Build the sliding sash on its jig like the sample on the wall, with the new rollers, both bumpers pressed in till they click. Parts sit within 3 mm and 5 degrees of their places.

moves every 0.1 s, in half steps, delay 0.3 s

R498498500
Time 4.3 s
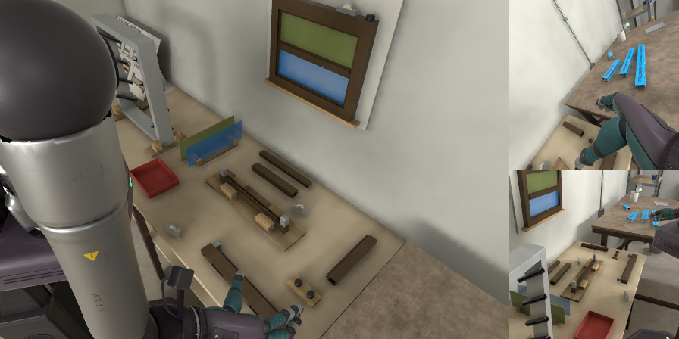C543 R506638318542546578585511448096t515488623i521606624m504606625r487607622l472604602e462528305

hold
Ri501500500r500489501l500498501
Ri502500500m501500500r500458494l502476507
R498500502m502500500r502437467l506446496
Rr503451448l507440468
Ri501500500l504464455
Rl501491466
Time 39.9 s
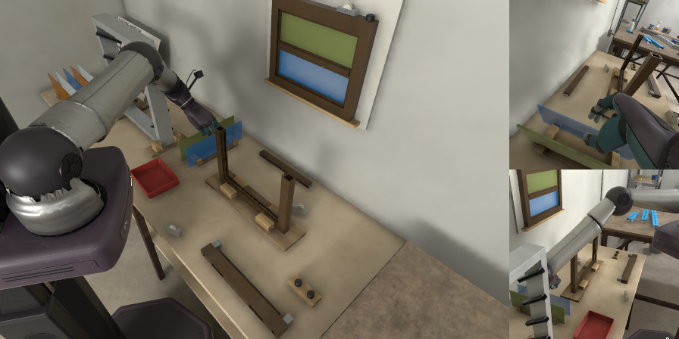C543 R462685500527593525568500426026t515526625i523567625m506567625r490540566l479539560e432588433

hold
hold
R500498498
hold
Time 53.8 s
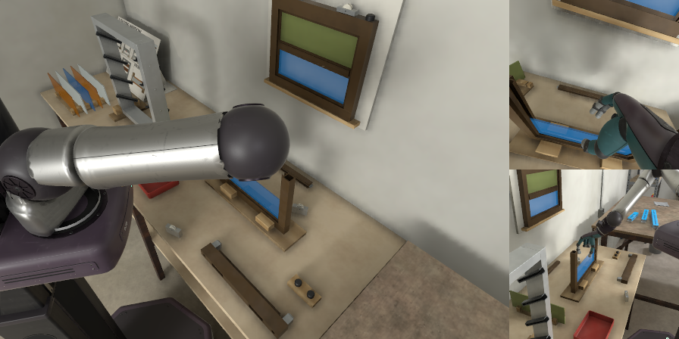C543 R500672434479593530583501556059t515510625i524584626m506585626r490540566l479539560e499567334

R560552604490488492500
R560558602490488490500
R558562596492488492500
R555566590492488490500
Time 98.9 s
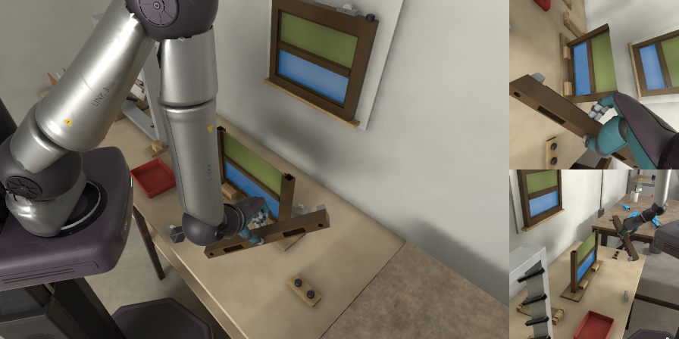C543 R504658368553585501503497600033t515523624i524570625m507573626r490543556l478542551e476526348

R499462536477468475500
R497464538477470475500
R497466538475470475500t505526492i498486496m498483493
R496466540475470475500
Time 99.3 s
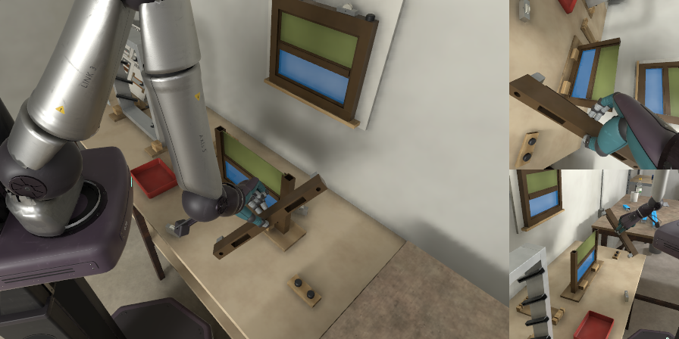C543 R505651374566575502484512598033t515523624i524570625m507573626r490543556l478542551e468519354

R494466540475470475500
R494466542475470475500
R492468542475470475500
R490470542475470475500t501526492m500484494
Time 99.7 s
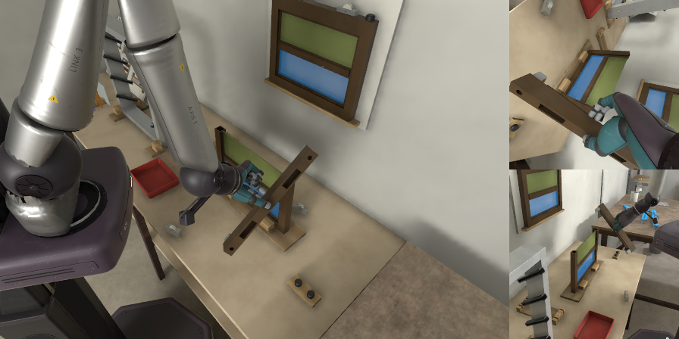C543 R505645381576565504469530590033t516523624i524570625m506572626r490543556l478542551e459514360

R488472542475470475500
R488472544475468475500
R486472543475468477500
R486472545475468477500
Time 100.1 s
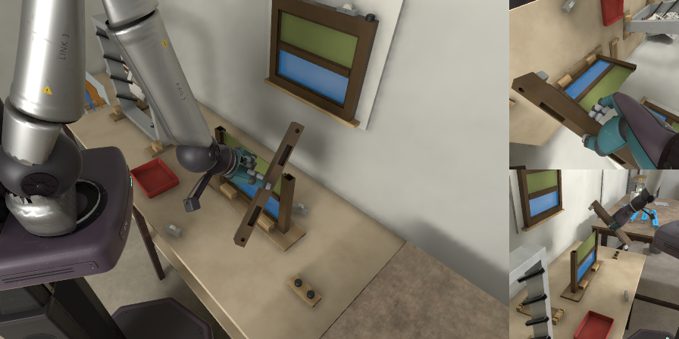C543 R505639389584554510460549577033t517523624i524571625m505572626r490543556l478542551e450510364

R484474545475470477500
R482474547475470477500
R482476547475468477500
R480476549477466477500
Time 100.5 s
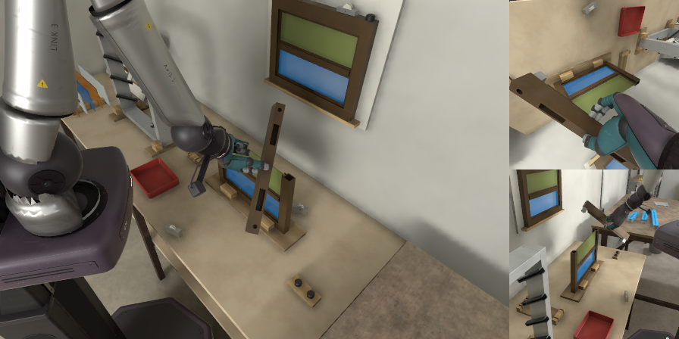C543 R503634397588545518455564562033t516523624i524571625m506572626r490543556l478542551e442508367

R480480551477466477500
R478480553479466477500
R476482555479466477500
R474486555481464479500t501525493
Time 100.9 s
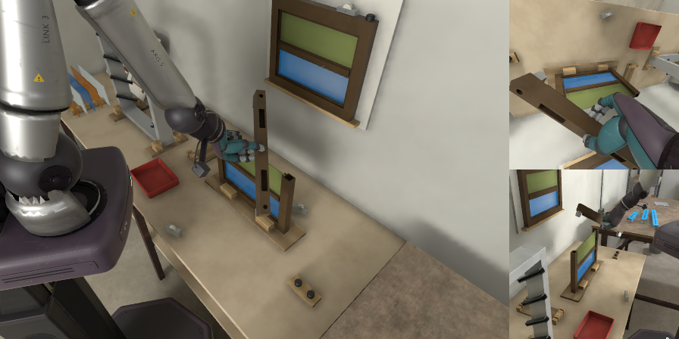C543 R500629407589535530455580540033t516523624i524571625m506573626r490543556l478542551e435506370

R474488555481462479500
R474494559483462479500
R474500563485462479500
R473512571489460482500
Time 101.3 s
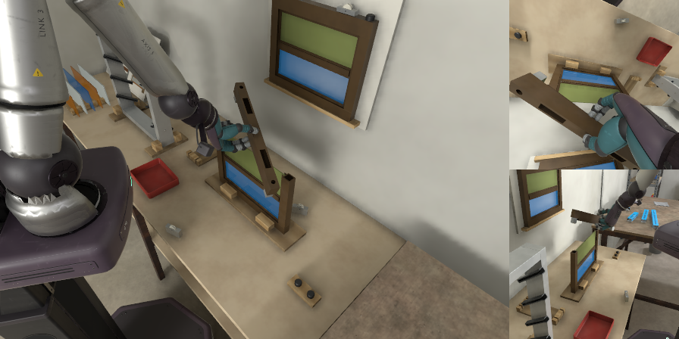C543 R496626418585528545461590520033t515523624i524571625m506573626r490543556l478542551e428506374

R479522569489460482500
R501542536489470482500
R522554495487484483500
R531548465488494488500
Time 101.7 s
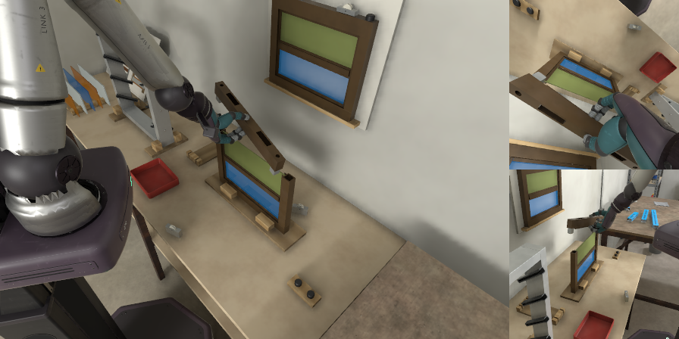C543 R491626430576523561470595502033t515523624i524570625m506573626r490543556l478542551e425508381

R526530459490500492500
R515512469
hold
hold
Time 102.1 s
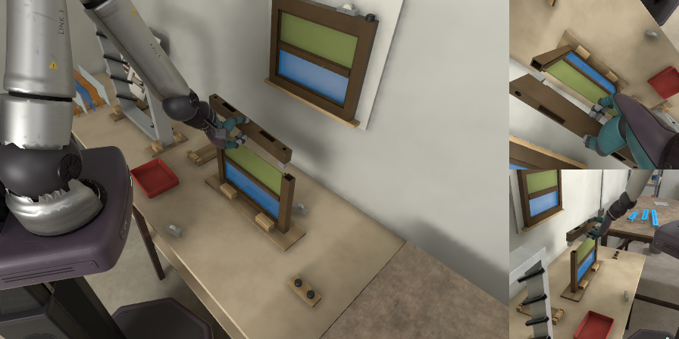C543 R493634433569521570480597491033t515523624i524570625m506573626r490543556l478542551e427515394

hold
hold
hold
hold
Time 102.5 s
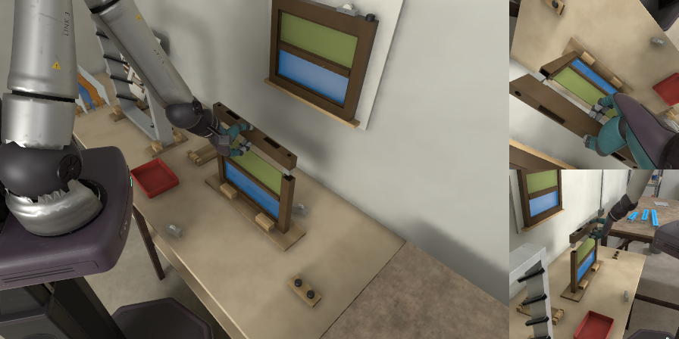C543 R495636430570521569481598489033t515523624i524570625m506573626r490543556l478542551e428517396

R498498496
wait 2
R500508494498498496500t503525493m500483493
R500516492496496494500
R500520494
R500516496
R498514498
R498512498
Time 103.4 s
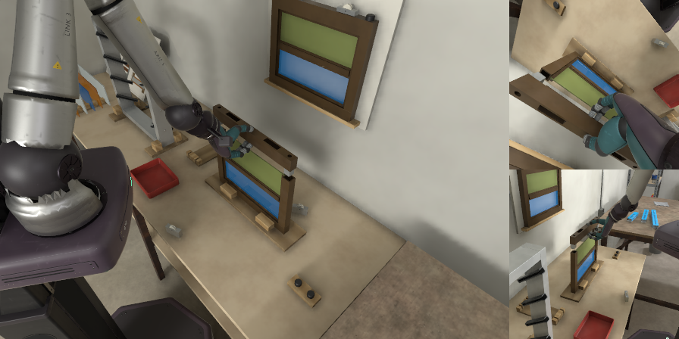C543 R495638429569521569483598487033t515523624i524570625m506573626r490543556l478542551e427518398

R498510498
R498508498
R498510496
R498510496
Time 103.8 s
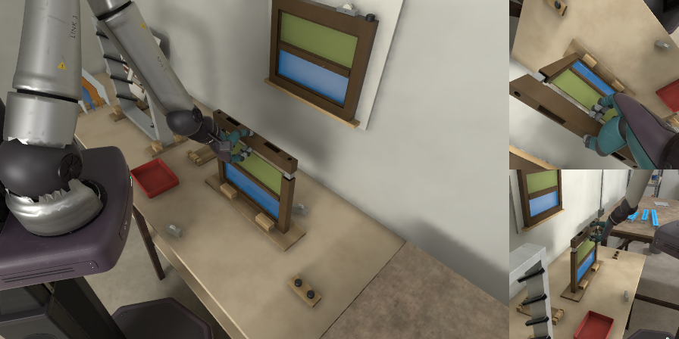C543 R495641429569521569484598487033t515523624i524570625m506573626r490543556l478542551e428521402

R498508498
hold
hold
hold
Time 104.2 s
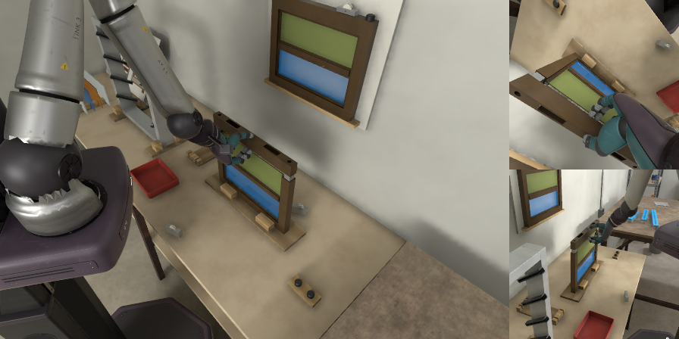C543 R495643429569521569484598487033t515523624i524570625m506573626r490543556l478542551e429523404

R500504498
R500512498
R500516498
R498516498
R498512498
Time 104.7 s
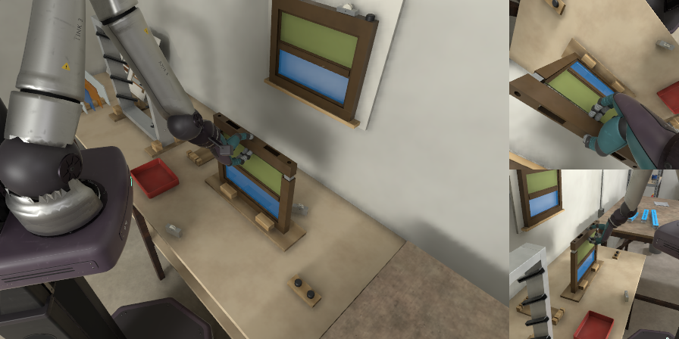C543 R495643429569521569484598487033t515523624i524570625m506573626r490543556l478542551e429524405

R498510498
R498504498500500500500
hold
hold
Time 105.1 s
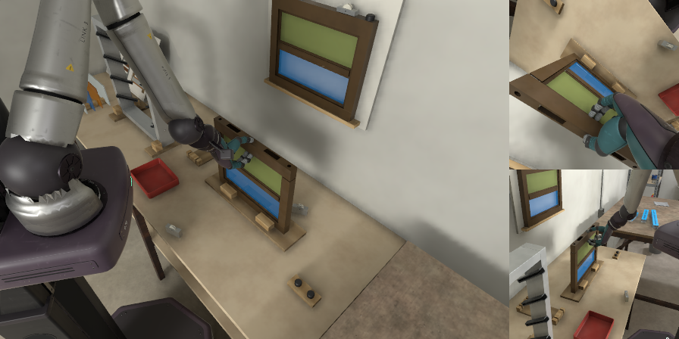C543 R495647429569521569484598487033t515523624i524570625m506573626r490543556l478542551e430527408

hold
Rt501513498i499493499m500491497
Rt500501500i500501500m500501500
Rt500498500i500503500m500502500
Rt500497500i500505500m500505500
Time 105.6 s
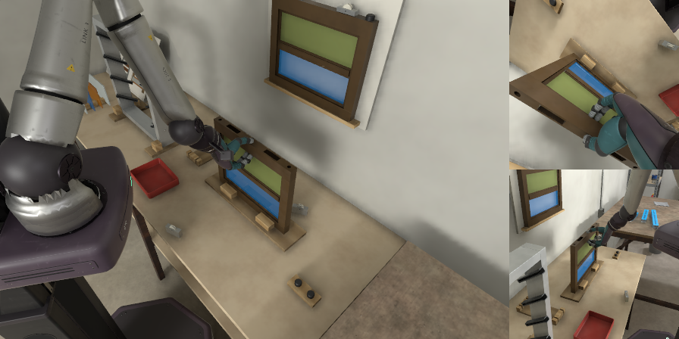C543 R495647429569521569484598487033t515522624i524570625m506572626r490543556l478542551e430528408

R500500498t500492500i500508500m500508500r500499502l500499501
Rt500492500m500505500r500498506l501497503
Rt500496500r500499504l501498505
Rr501497504l500499503
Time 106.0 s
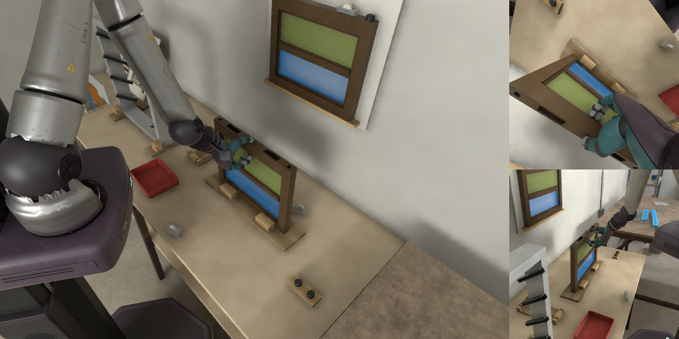C543 R495647429569521569484598487041t515519625i524574625m506576626r490543556l478542551e430528408

Rt500501500r500498504l500500502
Rr500499504l500500502
Rr500501503
Rl500500502
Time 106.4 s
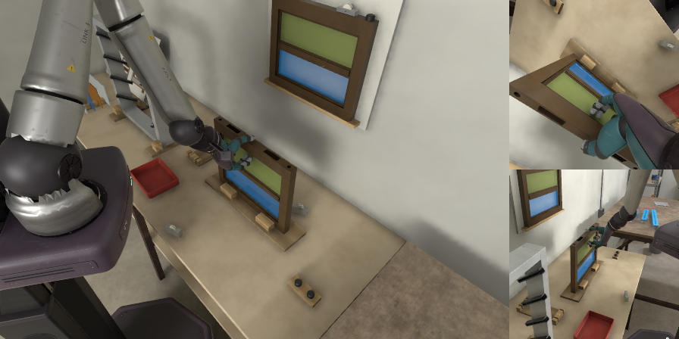C543 R495648429569521569484598487051t515513625i524579625m506579626r490540562l478539555e430528409

Rr500500501
Rl501500502
R494498494
R486498487
R475498477
R465500467
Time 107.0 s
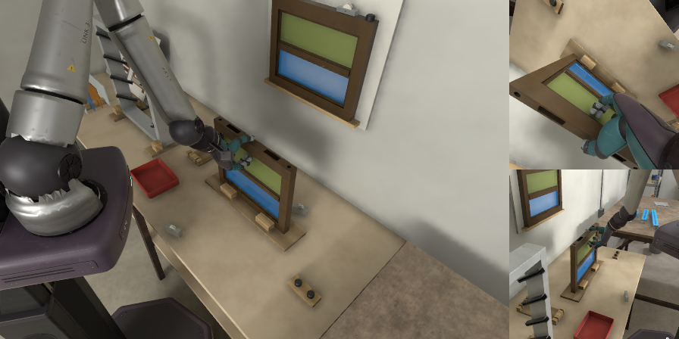C543 R496648429569521569484598487050t515514625i524579625m506579626r490540566l478539558e430528409

R463498463502502504500t500491500i500510500m500509500
R467498467506504508500
R469504473511508516500
R465518473515512527500
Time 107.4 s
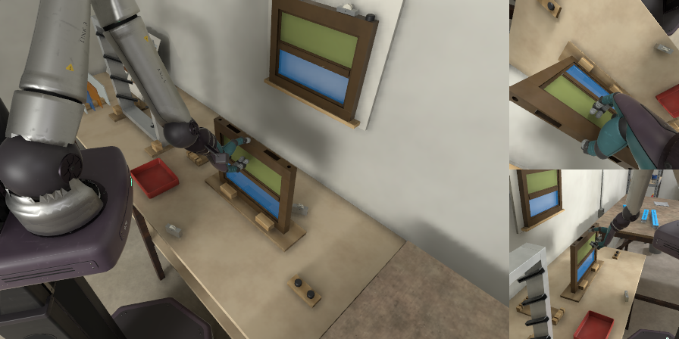C543 R492647426569521569484598487050t515514625i524579625m506579626r490540566l479539559e428527409

R457532472515516535500
R453542472513516539500
R449548474512516541500e564514491
R449550476510516540500e570520493
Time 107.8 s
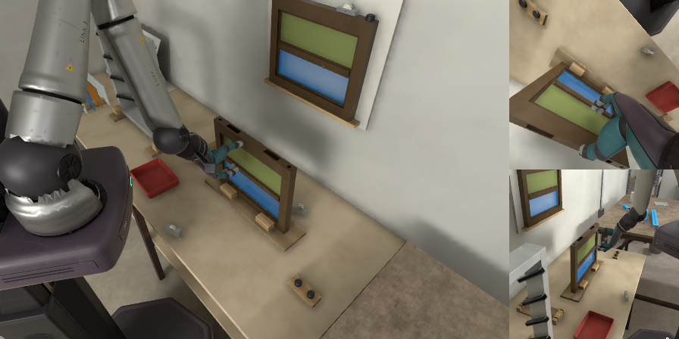C543 R486649421570524567475596493068t514505625i524588625m506588626r490540566l479539559e431526406

R451550478508516540500e570526491
R451550478506514540500e566530493
R449550478506516540500
R449548478506516542500
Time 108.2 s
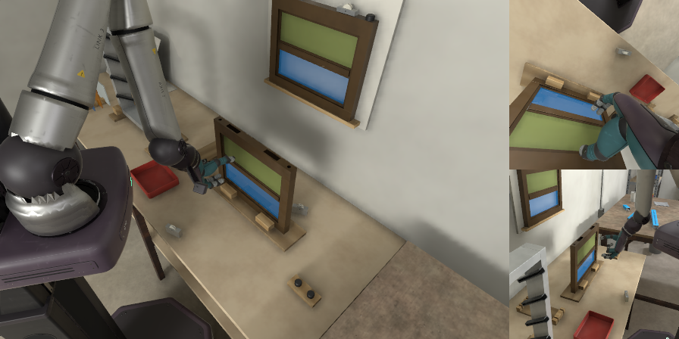C543 R478657416570535562452588504068t515505625i524589625m506588626r490540566l479539559e442528405

R449546478504516542500
R451544480504516542500
R449542480502516540500
R449542482502518540500
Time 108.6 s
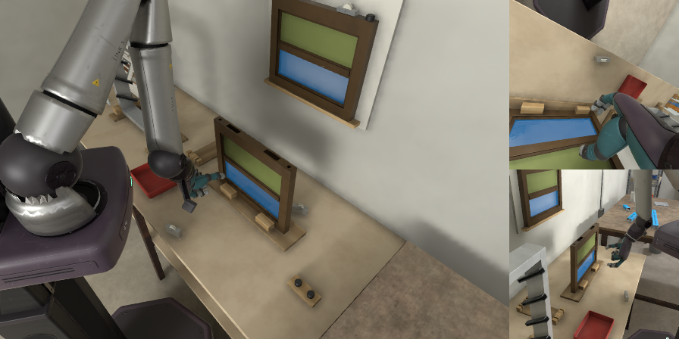C543 R469667413565550557433573513068t515505625i524589625m506588626r490540566l479539559e453534404

R447540482500518540500
R449536482500518542500
R449534482500518542500
R449532482500518542500
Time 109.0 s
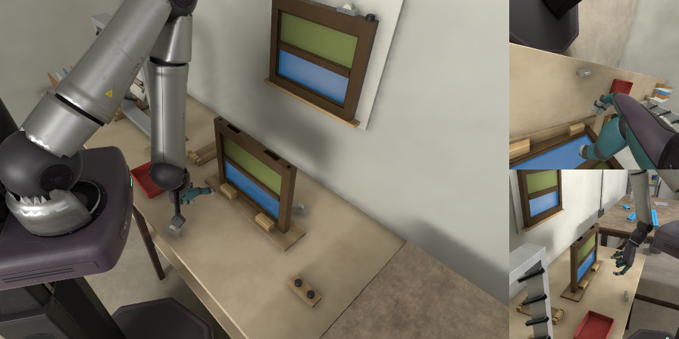C543 R460675409557564552419554521068t515505625i524589625m506588626r490540566l479539559e464541401

R449532482498518540500
R449530484498518540500
R451528486498516540500
R455528486498516540500
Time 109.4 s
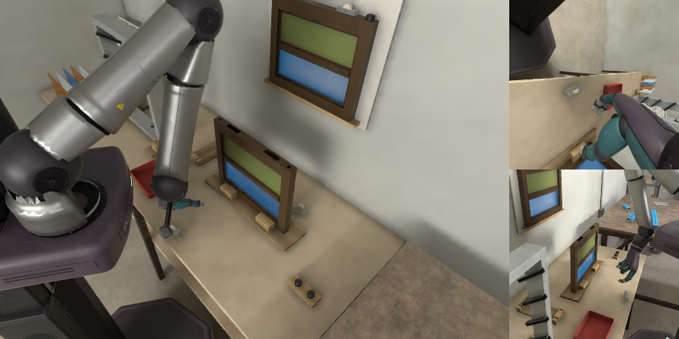C543 R450682406544577546411532531068t515505625i524589625m506588626r490540566l479539559e475549397

R462524489499514534500
R472518491499512526500
R484512495499506516500
R492506498
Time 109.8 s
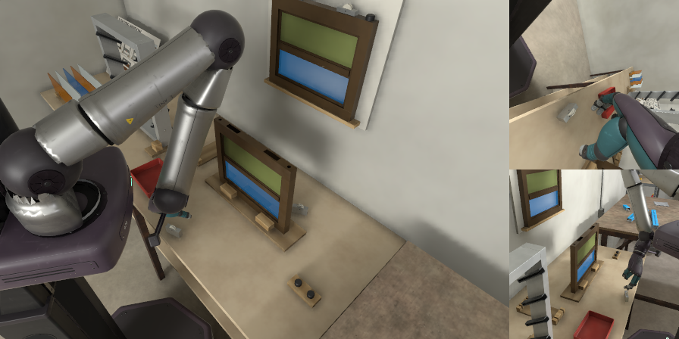C543 R441688404529587541409511541068t515505625i524589625m506588626r490540566l479539559e484558392

hold
hold
hold
Ri499501500m500499499
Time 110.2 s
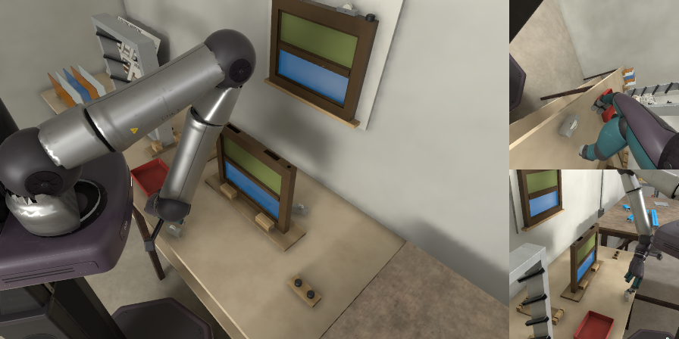C543 R438691403520590539411500545068t515505625i524589625m506588626r490540566l479539559e488564389

Rt500496500i497505501m499486495
Rt501490500i495511500m499465480
Rt500486499i493514499m499461463
Rt500488498i494510498m500474460
Ri498506498m500490476
Ri499502499m501497490
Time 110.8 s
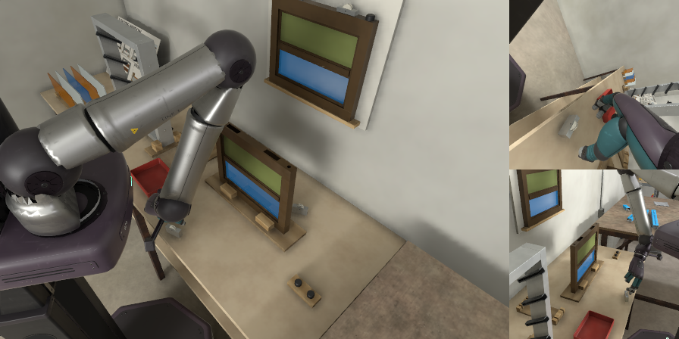C543 R437691403520590539411500545067t515500625i521595626m506570618r490540566l479539559e488564389

Rm501499494
Rm501500495
R498508498t500516502i499490501
R498528498t500517501i499488500
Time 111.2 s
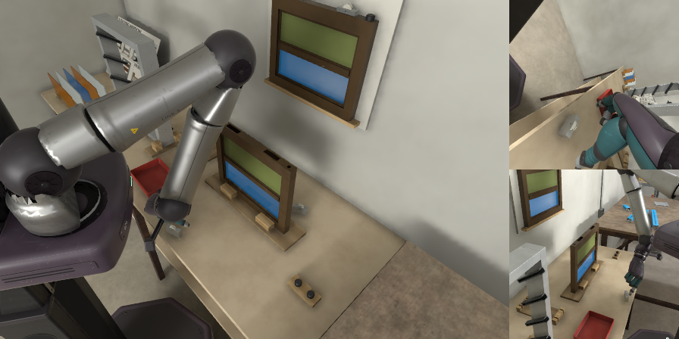C543 R437691403520590539411500545069t515488623i516603625m505543579r490540566l479539559e488564389

R500548498500502500500t500513501
R500558498i500497498
R498554498t500507500i500499500m500500499
R498542498t500501500i500499500m500501500
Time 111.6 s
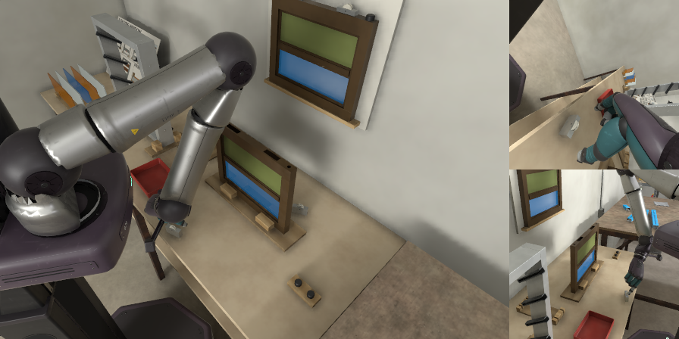C543 R437692403520590539411500545052t515501625i515592627m506543575r490540566l479539559e488566389

R498530498t500499500
R498518498
hold
hold
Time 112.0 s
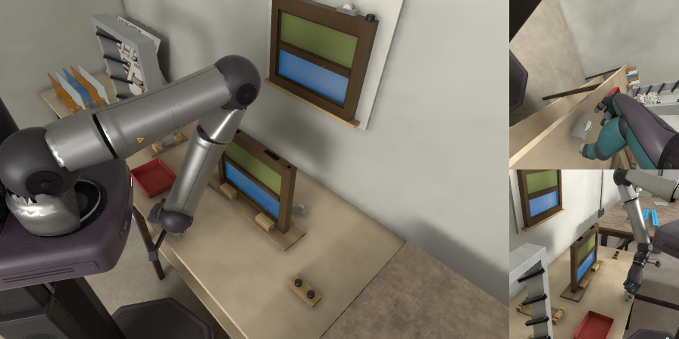C543 R437702403520590539411500546043t515508625i515589626m506543574r490540566l479539559e490576390

hold
Rt500503500i500495500
hold
Rt500503500i500495500
Rt500503500i500495500
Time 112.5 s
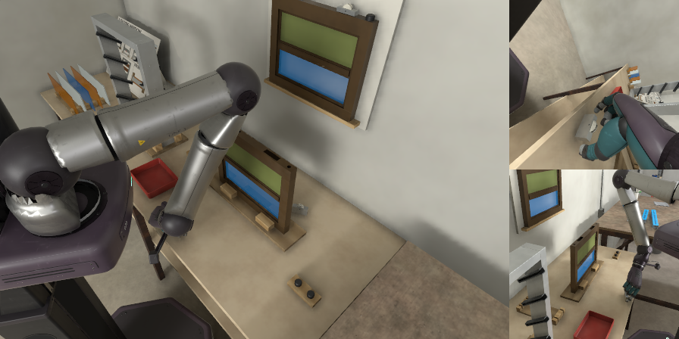C543 R437704403520590539411500546045t515506625i515588625m506544574r490540566l479539559e490579390

Rt500503500i500495500
Rt500503500i500495500
Rt500503500i500495500
Rt500504500i500495500
